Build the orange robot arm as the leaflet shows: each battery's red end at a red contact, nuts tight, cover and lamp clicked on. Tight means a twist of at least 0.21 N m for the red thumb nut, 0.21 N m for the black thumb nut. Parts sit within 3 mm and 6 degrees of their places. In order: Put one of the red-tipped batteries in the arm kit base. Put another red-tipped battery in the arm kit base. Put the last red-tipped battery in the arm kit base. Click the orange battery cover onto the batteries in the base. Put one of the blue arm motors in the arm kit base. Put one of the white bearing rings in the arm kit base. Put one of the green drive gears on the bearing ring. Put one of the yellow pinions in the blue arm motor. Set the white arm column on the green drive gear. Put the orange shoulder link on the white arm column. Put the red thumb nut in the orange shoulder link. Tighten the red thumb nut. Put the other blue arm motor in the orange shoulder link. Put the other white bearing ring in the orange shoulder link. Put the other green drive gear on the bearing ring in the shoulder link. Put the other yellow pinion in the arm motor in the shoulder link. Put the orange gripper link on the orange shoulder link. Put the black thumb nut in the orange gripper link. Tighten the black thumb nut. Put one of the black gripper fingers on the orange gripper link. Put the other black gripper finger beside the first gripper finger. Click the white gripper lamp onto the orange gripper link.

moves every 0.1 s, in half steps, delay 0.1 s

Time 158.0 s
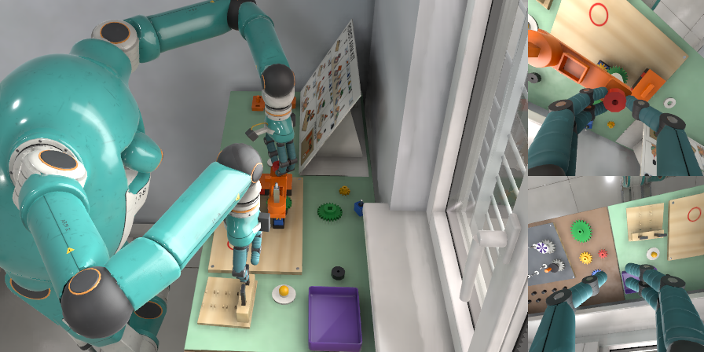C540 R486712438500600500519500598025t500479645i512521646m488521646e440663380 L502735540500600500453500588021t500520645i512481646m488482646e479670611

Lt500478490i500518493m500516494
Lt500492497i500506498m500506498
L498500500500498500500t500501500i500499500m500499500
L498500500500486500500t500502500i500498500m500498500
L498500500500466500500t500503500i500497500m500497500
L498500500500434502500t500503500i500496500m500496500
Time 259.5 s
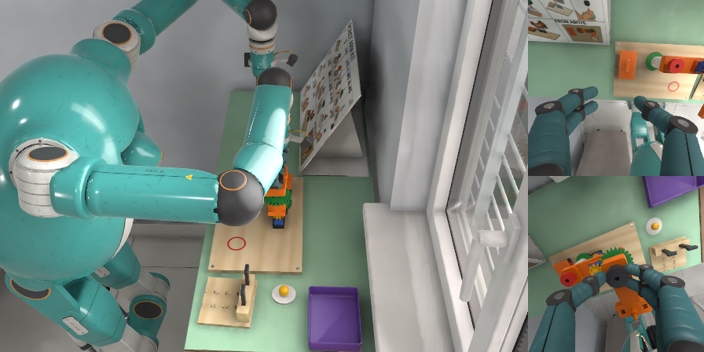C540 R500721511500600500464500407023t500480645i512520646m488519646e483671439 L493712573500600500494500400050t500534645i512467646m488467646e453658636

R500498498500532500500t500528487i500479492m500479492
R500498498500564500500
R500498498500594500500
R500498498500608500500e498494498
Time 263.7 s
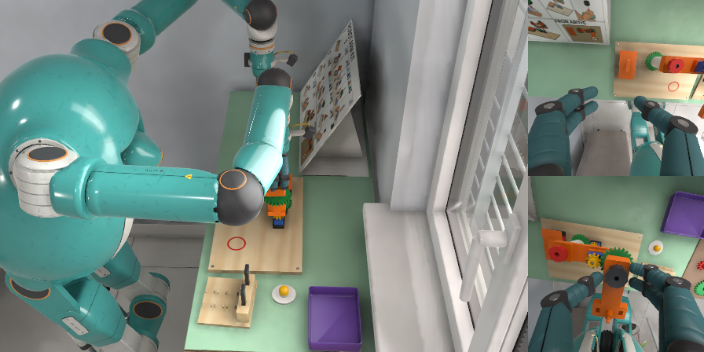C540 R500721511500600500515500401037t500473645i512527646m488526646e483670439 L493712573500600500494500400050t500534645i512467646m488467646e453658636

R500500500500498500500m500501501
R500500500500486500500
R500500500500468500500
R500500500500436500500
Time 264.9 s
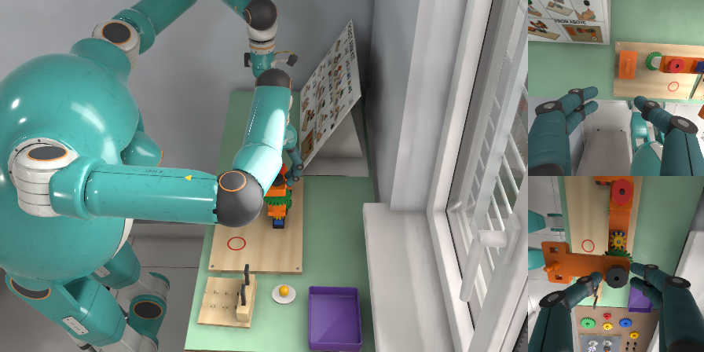C540 R500721511500600500599500517039t500472645i512527647m488528647e483671438 L493712573500600500494500400050t500534645i512467646m488467646e453658636

R500500500500388500500e500496498
R500500498500390500500
R500500498500388500500
R500500500500388500500
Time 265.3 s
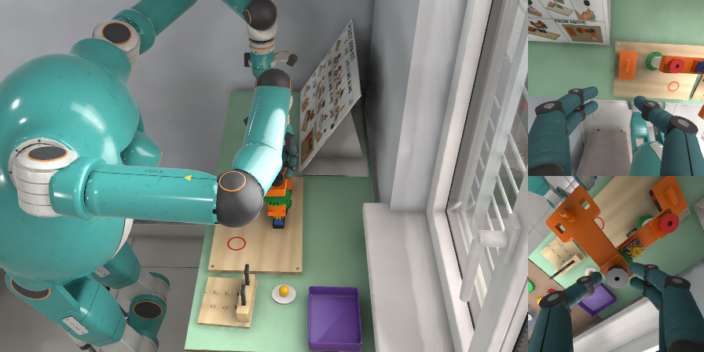C540 R500721510500600500554500584039t500472645i512527647m488528647e483670438 L493712573500600500494500400050t500534645i512467646m488467646e453658636

R500500500500388500500
R502500500500388500500e500496502
R502500500500388500500
R502500500500388500500
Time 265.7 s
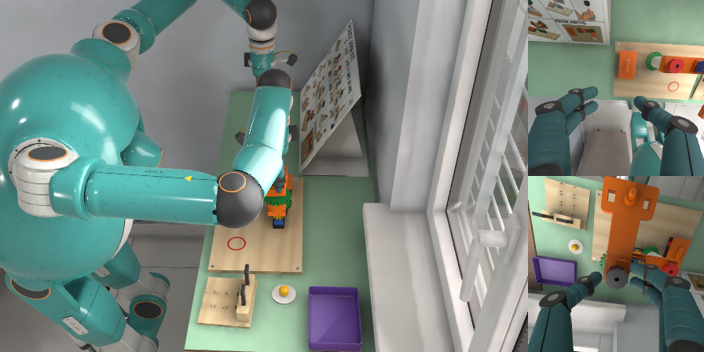C540 R500721510500600500473500596039t500472645i512527647m488528647e483671438 L493712573500600500494500400050t500534645i512467646m488467646e453658636

R502502500500390500500
R502500502500388498500
R500500502500388498500e502494502
R500500500498390500500
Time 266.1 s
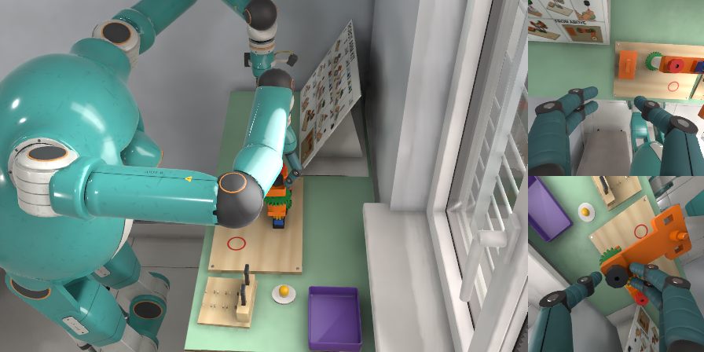C540 R500721511500600501411500545039t500472645i512527647m488528647e483671438 L493712573500600500494500400050t500534645i512467646m488467646e453658636

R500500500498390500500
R500500502500388500500
R500500500500388500500
R500498500500390500500
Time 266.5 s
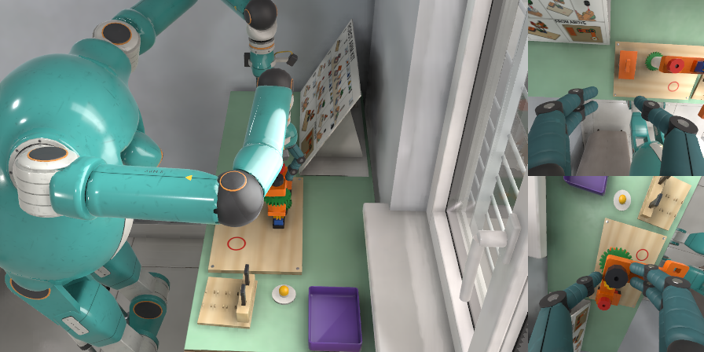C540 R500721511500600500407500464039t500472645i512527647m488528647e483671439 L493712573500600500494500400050t500534645i512467646m488467646e453658636

R500498502500392500500e500494500
R500500502500408500500
R500500500500432500500
R498500500500464500500
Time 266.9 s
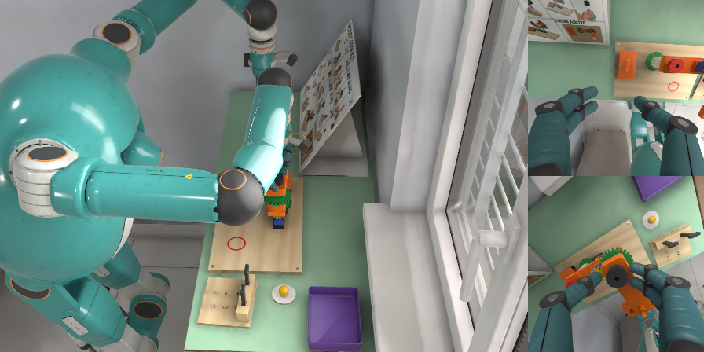C540 R500721511500600500454500411039t500472645i512527647m488528647e483670439 L493712573500600500494500400050t500534645i512467646m488467646e453658636

R498500500500488500500
R500500500
hold
Rt500503501i500495500m500495500
Rt500511501i500488500m500488500
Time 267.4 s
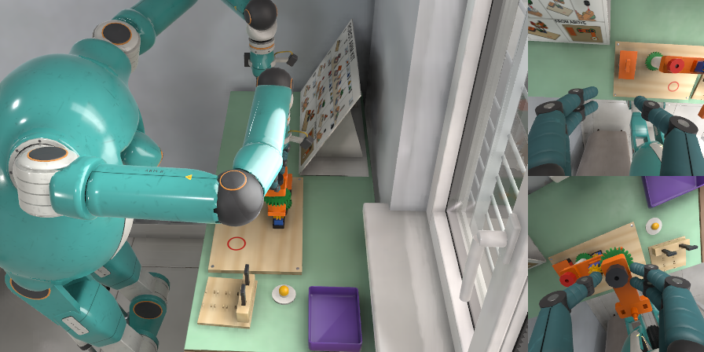C540 R500721511500600500463500407039t500472645i512527647m488527647e483671439 L493712573500600500494500400050t500534645i512467646m488467646e453658636

hold
Rt500508498i500493498m500493498
Rt500516493i500487495m500487495
Rt500520490i500484493m500484493
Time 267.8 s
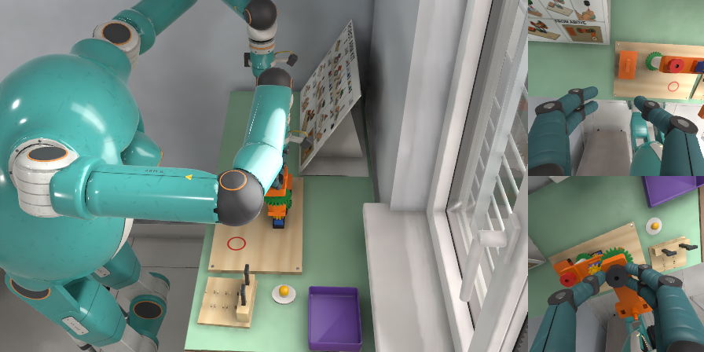C540 R500721511500600500463500407024t500478646i512520647m488519647e483671439 L493712573500600500494500400050t500534645i512467646m488467646e453658636

R500500500500502500500t500520491i500484494
R500498498500514500500t500522490i500482493m500483493
R500498498500532500500t500524488i500481492m500481492
R500498498500564500500t500525488i500480492
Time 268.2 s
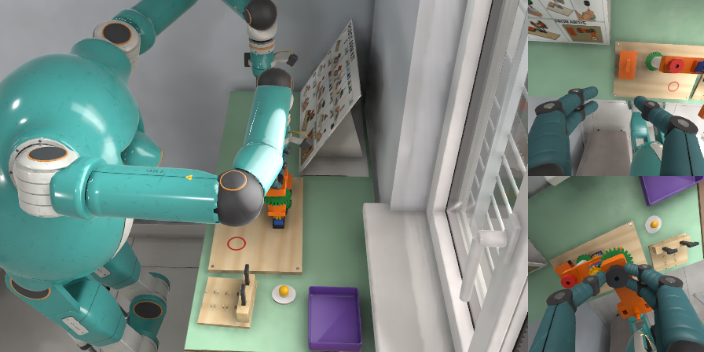C540 R500721511500600500456500410022t500480645i512518646m488518646e483671439 L493712573500600500494500400050t500534645i512467646m488467646e453658636

R500498498500594500500
R500498498500608500500m500480492e498494498
R500498498500612500500
R500498498500612500500
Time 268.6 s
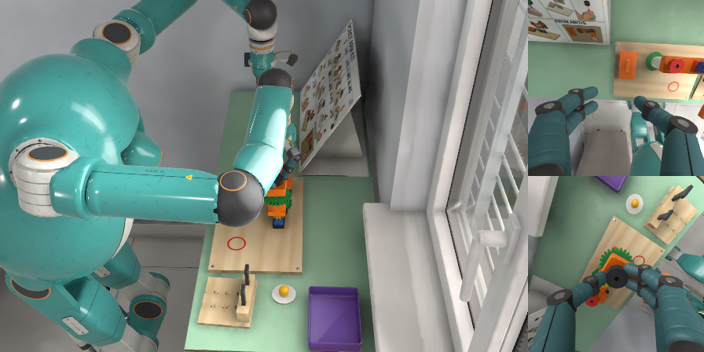C540 R500721511500600500409500458021t500480645i512518646m488518646e483671439 L493712573500600500494500400050t500534645i512467646m488467646e453658636

R500500500500612500500
R498500498500610500500
R498498498500610500500e500496496
R498498498500610500500
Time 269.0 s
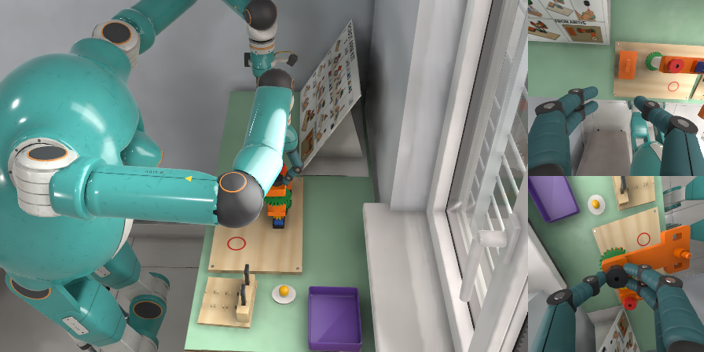C540 R500721511500600500408500539021t500480645i512518646m488518646e483671438 L493712573500600500494500400050t500534645i512467646m488467646e453658636

R498498498500610500500
R498498498500610500500
R498500500500612500500e500496500
R498500500500612500500
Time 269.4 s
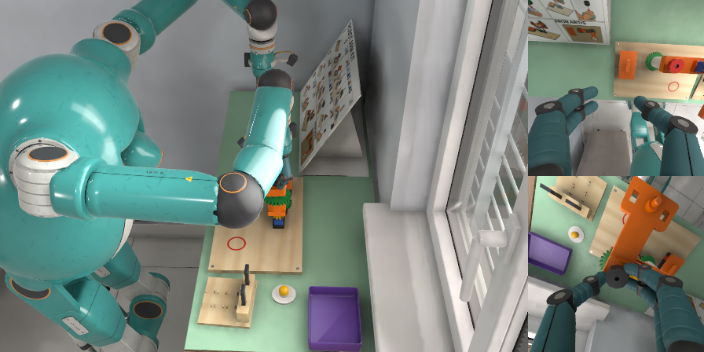C540 R500721510500600500467500594021t500480645i512518646m488518646e483671438 L493712573500600500494500400050t500534645i512467646m488467646e453658636

R498498500500610500500
R498498500500610500500
R498498500500612500500
R498498500500612500500e500494500
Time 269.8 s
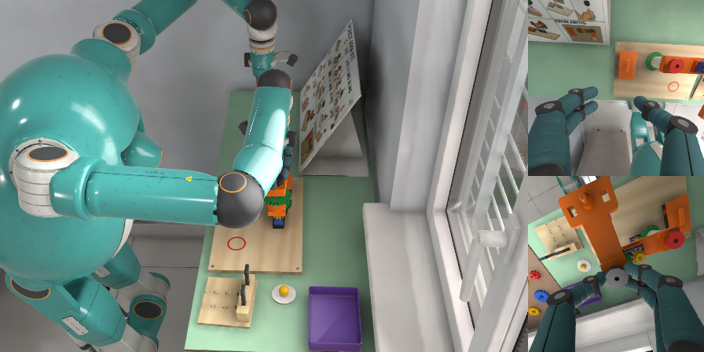C540 R500721510500600500547500588021t500480645i512518646m488518646e483671438 L493712573500600500494500400050t500534645i512467646m488467646e453658636

R500500502500612500500
R500500502500612500500
R500498502500610500500
R500498502500612500500
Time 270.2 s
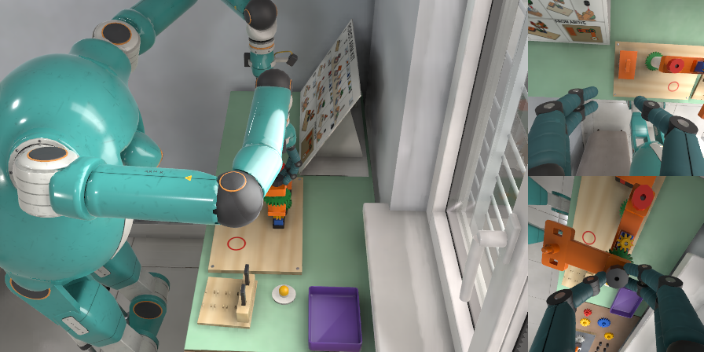C540 R500721511500600500597500525021t500480645i512518646m488518646e483671438 L493712573500600500494500400050t500534645i512467646m488467646e453658636

R500500500500612500500e500494500
R500500500500612500500
R500500500500612500500
R502500500502612500500
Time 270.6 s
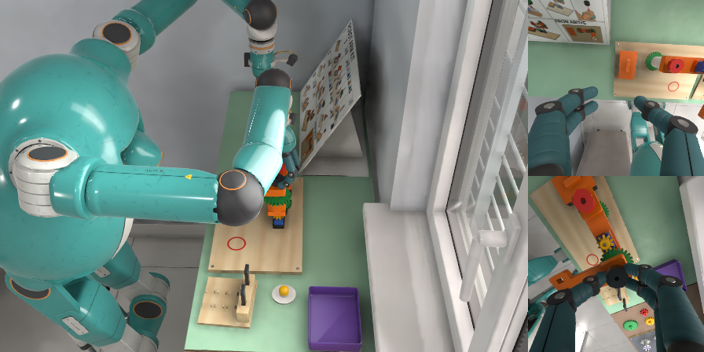C540 R500721511500600500584500446021t500480645i512518646m488518646e483670438 L493712573500600500494500400050t500534645i512467646m488467646e453658636

R502500500500608500500
R502498500500594500500
R500498500500572500500e500494498
R500500498500540500500
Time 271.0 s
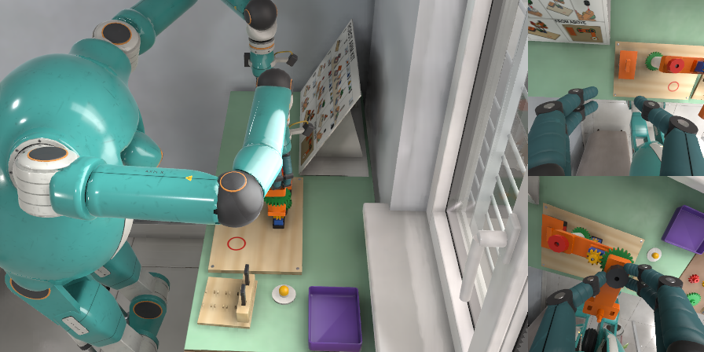C540 R500721511500600500526500403021t500480645i512518646m488518646e483671439 L493712573500600500494500400050t500534645i512467646m488467646e453658636

R500498498500514500500
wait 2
Rt500520491i500484494m500485494
R500498500500498500500t500507498i500495499m500495499
R500498500500486500500t500499500i500501500m500501500
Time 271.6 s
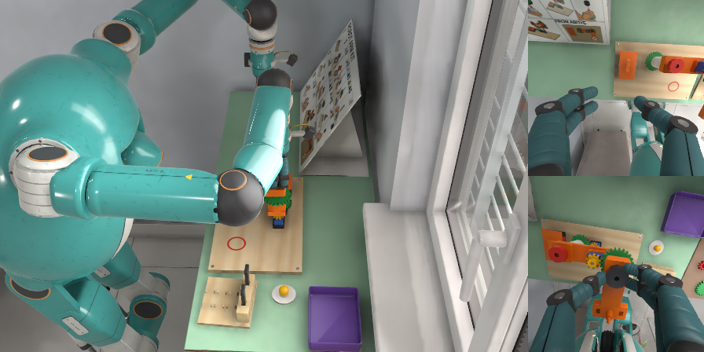C540 R500721511500600500514500401021t500480645i512518646m488518646e483670438 L493712573500600500494500400050t500534645i512467646m488467646e453658636

R500498500500468500500t500498500i500502500m500502500
R500500500500434500500t500497500i500503500m500503500
R498502500500406500500t500497500i500504500m500504500
R498502500500392500500t500494500i500506500m500507500
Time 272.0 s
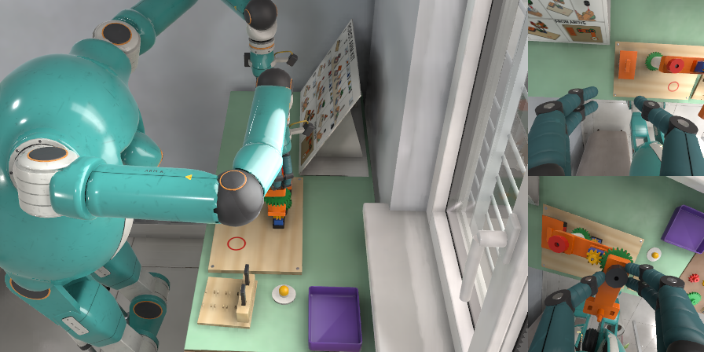C540 R500721511500600500539500408027t500476645i512521647m488521646e483671439 L493712573500600500494500400050t500534645i512467646m488467646e453658636

R498500500500388500500t500496500e498496498
R500500498500388500500
R500498498500390500500i500502500
R500502498500388500500
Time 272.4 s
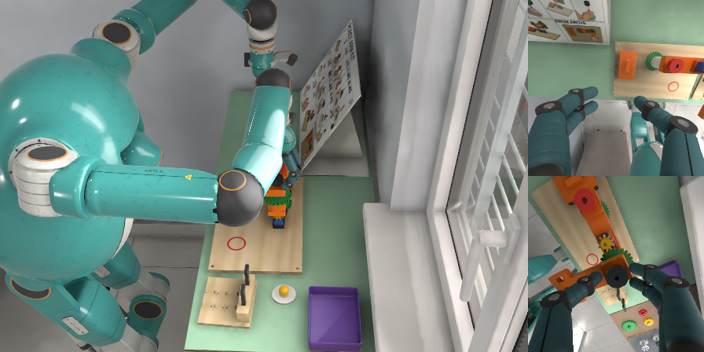C540 R500721511500600500594500466038t500472645i512526647m488527647e483670438 L493712573500600500494500400050t500534645i512467646m488467646e453658636

R502500500500388500500
R502500500500388500500e500496500
R500500500500388500500
R500498498500390500500
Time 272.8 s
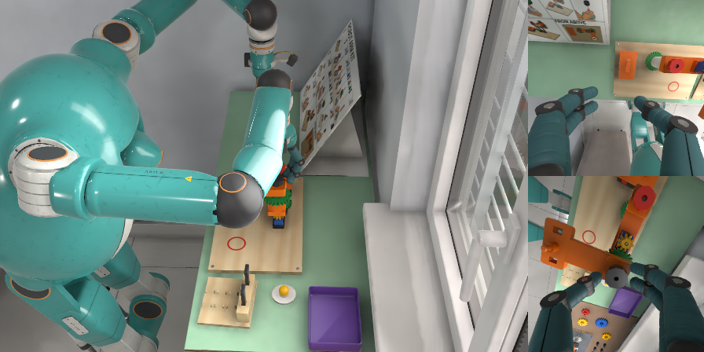C540 R500721511500600500588500547039t500472645i512527647m488528647e483671438 L493712573500600500494500400050t500534645i512467646m488467646e453658636

R500500500500390500500
R502500500500390500500
R500500500500388500500e500496500
R500500500500388500500
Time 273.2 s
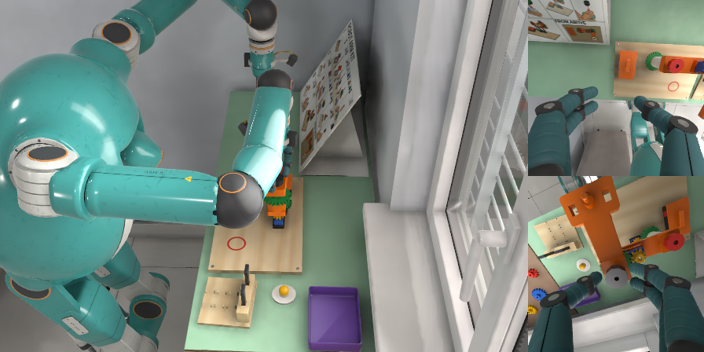C540 R500721510500600500525500597039t500472645i512527647m488528647e483671438 L493712573500600500494500400050t500534645i512467646m488467646e453658636

R500500500500388500500
R502500500500390500500
R502500500500388498500
R500500502500388498500e500494500
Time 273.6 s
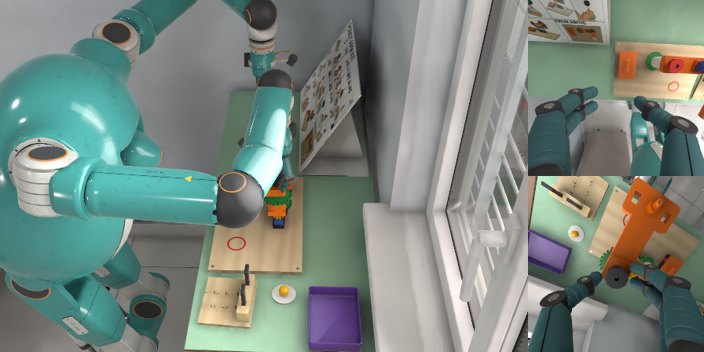C540 R500721510500600500445499584039t500472645i512527647m488528647e483671438 L493712573500600500494500400050t500534645i512467646m488467646e453658636

R500500502500390500500
R500500500498388500500
R500500500500390500500
R500500502500388500500
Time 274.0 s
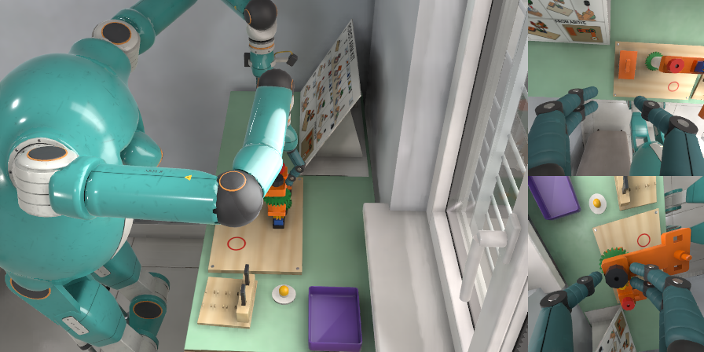C540 R500721511500600500401500516039t500472645i512527647m488528647e483671438 L493712573500600500494500400050t500534645i512467646m488467646e453658636

R500500502500388500500
R500500502500390500500e500494500
R500498500500392500500
R500498500500408498500
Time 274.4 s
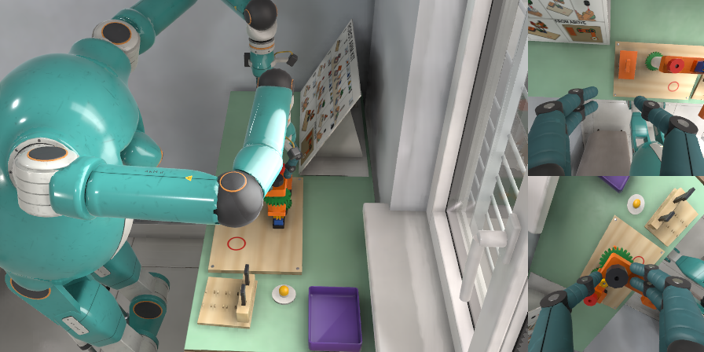C540 R500721511500600500422500438039t500472645i512527647m488528647e483671439 L493712573500600500494500400050t500534645i512467646m488467646e453658636

R498500500500432500500
R500502500500464500500
hold
R500500500500498500500
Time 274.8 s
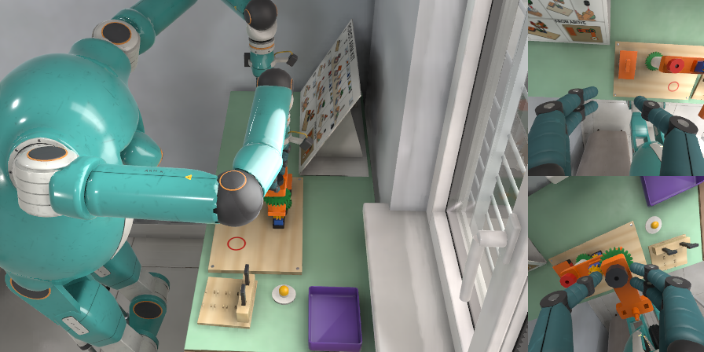C540 R500721511500600500462500407039t500472645i512527647m488528647e483671439 L493712573500600500494500400050t500534645i512467646m488467646e453658636

hold
hold
Rt500504500i500496500m500496500
Rt500512500i500488500m500488500
Rt500503499i500497499m500498499
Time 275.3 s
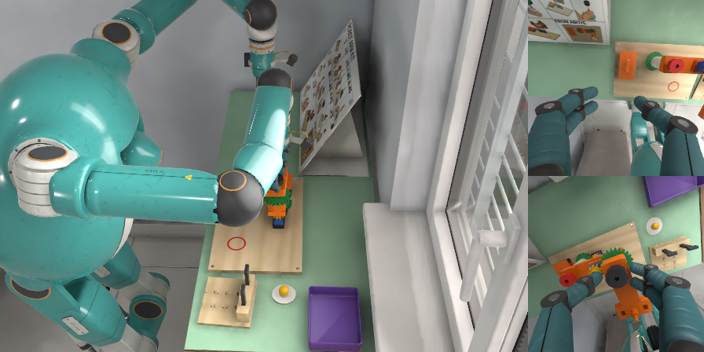C540 R500721511500600500463500407035t500474645i512526647m488526647e483671439 L493712573500600500494500400050t500534645i512467646m488467646e453658636

Rt500513496i500490497m500490497
Rt500522490i500483494m500484494
Rt500529486i500477492m500477492
R500498500500502500500m500479492
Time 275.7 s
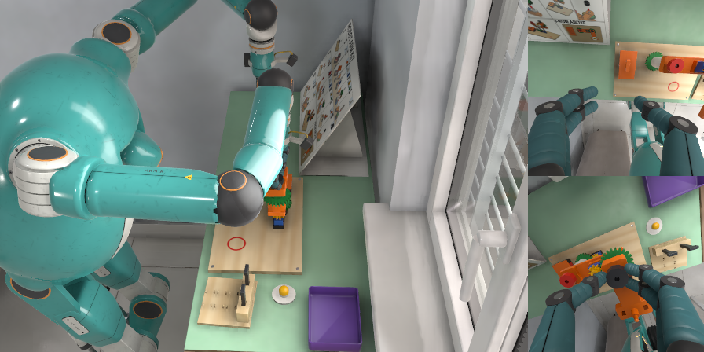C540 R500721511500600500463500407022t500480644i512519646m488519645e483671439 L493712573500600500494500400050t500534645i512467646m488467646e453658636

R500498500500514500500t500528486i500479491m500479492
R500500500500532500500
R500500500500564500500
R500500500500594500500
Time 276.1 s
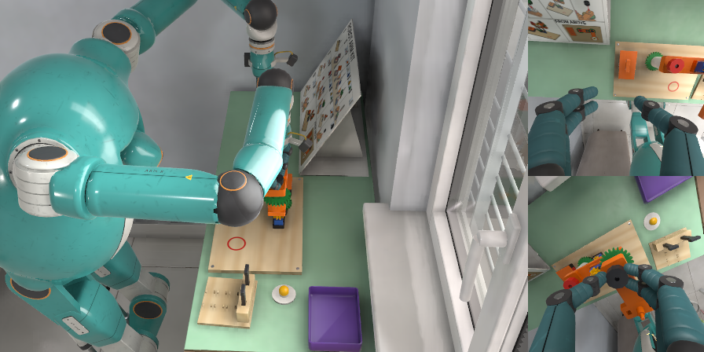C540 R500721511500600500448500415021t500480644i512518646m488519645e483671439 L493712573500600500494500400050t500534645i512467646m488467646e453658636

R500500500500608500500e500496498
R500498500500610500500
R498498498500612500500
R500498498500612500500
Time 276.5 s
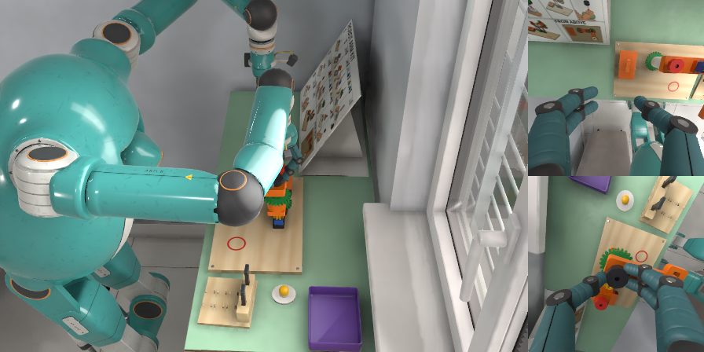C540 R500721511500600500402500478021t500480644i512518646m488519645e483671439 L493712573500600500494500400050t500534645i512467646m488467646e453658636

R500500498500612500500
R498500500500610498500e500494498
R498498500500610498500
R500498500500612500500
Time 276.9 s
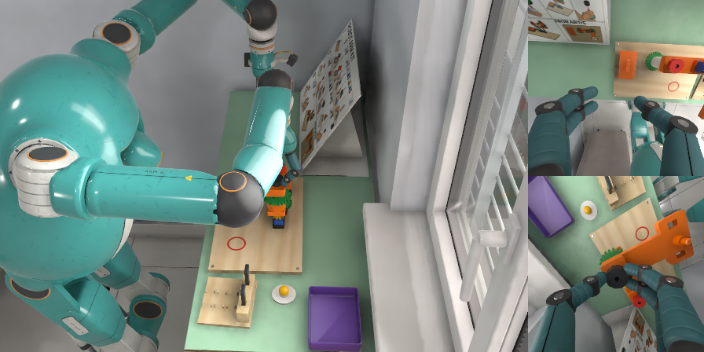C540 R500721510501600500418500557021t500480644i512518646m488519645e483671438 L493712573500600500494500400050t500534645i512467646m488467646e453658636

R500500500500612500500
R500500500500612500500
R500500500500612500500e498496498
R500500500500610500500
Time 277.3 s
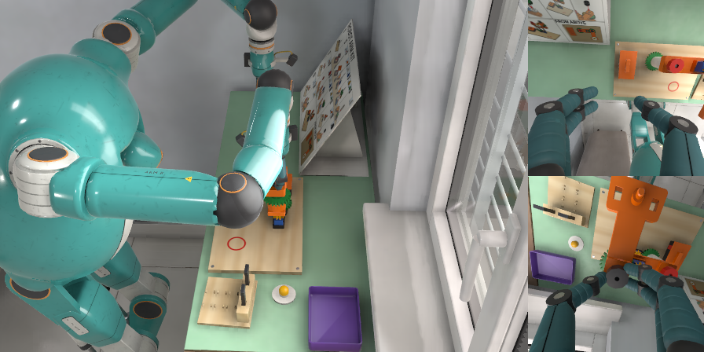C540 R500722510500600500487500599021t500480644i512518646m488519645e483671438 L493712573500600500494500400050t500534645i512467646m488467646e453658636

R500500500500612500500
R500500500500612500500
R500500500500612500500
R500500500500612500500e500496498
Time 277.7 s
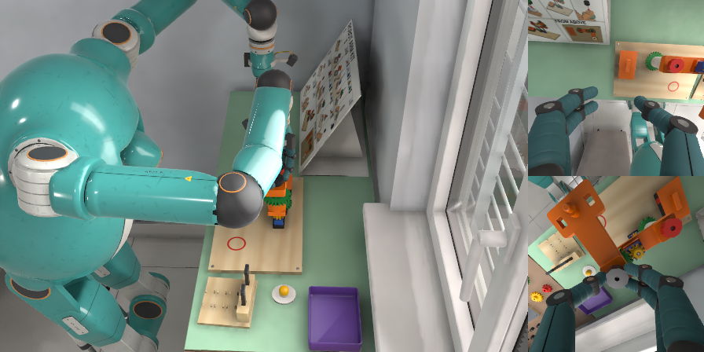C540 R500722510500600500564500577021t500480644i512518646m488519645e483671438 L493712573500600500494500400050t500534645i512467646m488467646e453658636

R500500500500612500500
R500500500500610500500
R500500500500610500500
R500500500500610500500e500496500
